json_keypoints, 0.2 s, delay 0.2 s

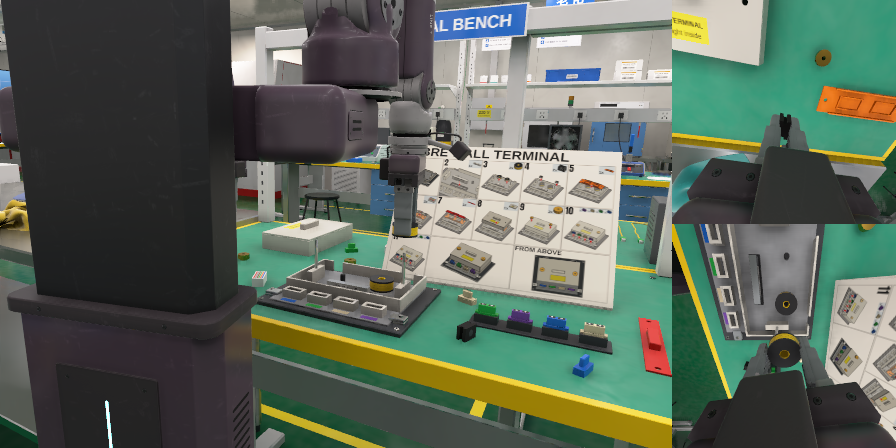R 238 -245 138, 0 0 -100, 100 -4 0, 43. L 454 210 104, 0 0 -100, -97 26 0, 14. Base. Camera -563 -334 308, 95 25 -21, 26 -97 2
{"right": {"points": [237.7, -244.8, 258.2, 206.8, -243.7, 138.1, 269.5, -246.4, 138.3]}, "left": {"points": [453.8, 210.2, 223.6, 437.5, 214.9, 103.6, 470.2, 206.0, 103.6]}, "base": [0.0, 0.0, 0.000]}

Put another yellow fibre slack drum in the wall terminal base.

{"right": {"points": [240.0, -245.8, 257.5, 213.7, -244.9, 137.5, 266.6, -247.1, 137.6]}, "left": {"points": [456.4, 208.8, 223.1, 446.6, 212.0, 103.1, 465.9, 206.8, 103.1]}, "base": [-23.5, 2.8, 0.038]}
